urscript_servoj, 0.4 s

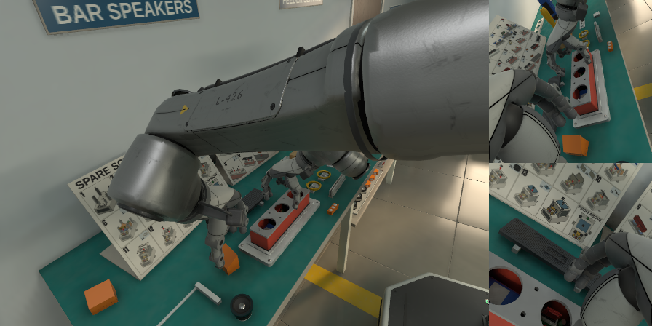R joints 64 0 -76 84 21 -98 102, 593 199 99, 6 3 -100, 98 -17 5, 71, tips 12 7 134, 26 94 135, 7 94 135, -11 43 71. L joints 84 89 -96 88 144 -63 -81, 566 486 218, 0 0 -100, -21 98 0, 66, tips 12 -10 134, 26 -92 135, 7 -92 135, -11 -44 71. Torso joints 704. Base. Camera 347 744 565, 48 -73 -49, -86 -49 -11
servoj([1.1177, -0.0072, -1.3239, 1.4697, 0.3606, -1.7043, 1.7766]) # right
rq_move(82) # right
set_thumb([0.012, 0.007, 0.134]) # right
set_index([0.026, 0.094, 0.135]) # right
set_middle([0.007, 0.094, 0.135]) # right
set_ring([-0.011, 0.043, 0.071]) # right
servoj([1.4610, 1.5612, -1.6703, 1.5426, 2.5093, -1.0955, -1.4065]) # left
rq_move(92) # left
set_thumb([0.012, -0.010, 0.134]) # left
set_index([0.026, -0.092, 0.135]) # left
set_middle([0.007, -0.092, 0.135]) # left
set_ring([-0.011, -0.044, 0.071]) # left
set_torso([0.704])
set_base([0.000, 0.000, 0.0000])

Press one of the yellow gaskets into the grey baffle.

servoj([1.1355, -0.0016, -1.3228, 1.4803, 0.3792, -1.7129, 1.7816]) # right
rq_move(81) # right
set_thumb([0.012, 0.008, 0.134]) # right
set_index([0.026, 0.093, 0.135]) # right
servoj([1.4603, 1.5608, -1.6705, 1.5425, 2.5092, -1.0946, -1.4070]) # left
set_base([0.000, 0.000, 0.0004])
